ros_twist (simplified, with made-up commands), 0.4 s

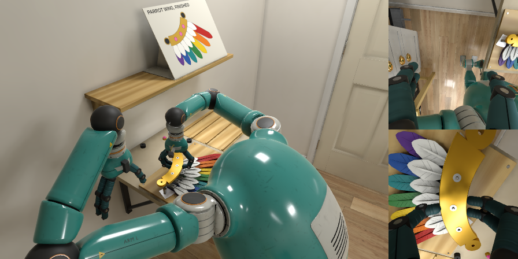R 383 -42 62, 1 2 -100, 90 43 2, 42, tips 0 -30 130, 12 30 131, -12 30 130. L 299 288 235, 0 0 -100, 0 -100 0, 126, tips 0 75 145, 12 -74 147, -12 -74 147. Base. Camera -172 605 774, 50 -69 -53, -82 -58 -2

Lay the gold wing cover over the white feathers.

right_twist: {linear: {x: -0.012, y: -0.016, z: -0.015}, angular: {x: 0.00, y: 0.00, z: 0.00}}
right_gripper: {position: 0.028}
right_thumb: {thumb_x: 0.000, thumb_y: 0.000, thumb_z: 0.000}
right_index: {index_x: 0.000, index_y: 0.000, index_z: 0.000}
right_middle: {middle_x: 0.000, middle_y: 0.000, middle_z: 0.000}
left_twist: {linear: {x: 0.000, y: 0.000, z: 0.000}, angular: {x: 0.00, y: 0.00, z: 0.00}}
left_gripper: {position: 0.126}
left_thumb: {thumb_x: 0.000, thumb_y: 0.000, thumb_z: 0.000}
left_index: {index_x: 0.000, index_y: 0.000, index_z: 0.000}
left_middle: {middle_x: 0.000, middle_y: 0.000, middle_z: 0.000}
cmd_vel: {linear: {x: 0.000, y: 0.000}, angular: {z: 0.000}}
